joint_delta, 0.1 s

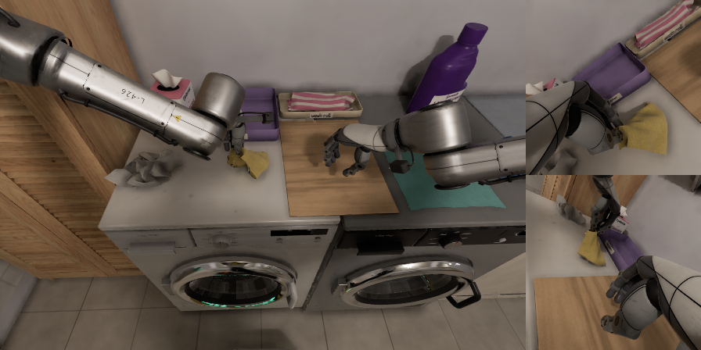R joints 88 78 -115 129 21 -19 71, 560 -187 93, 10 11 -99, 69 71 15, 29, tips 15 28 134, 25 73 135, 6 74 135, -11 74 131. L joints 99 46 -110 121 49 -65 115, 624 66 92, -3 0 -100, -100 -8 3, 0, tips 18 -44 133, 25 -60 135, 6 -60 135, -11 -55 132. Torso joints 703. Base. Head 0 49. Camera 134 -1 549, 66 0 -75, 0 -100 0

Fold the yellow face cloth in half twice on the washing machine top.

R500500500500500500500501t500500500i500500500m500500500r500500500 L483510492518461490519500t501485494i498511496m501506498r500500500 B500500500
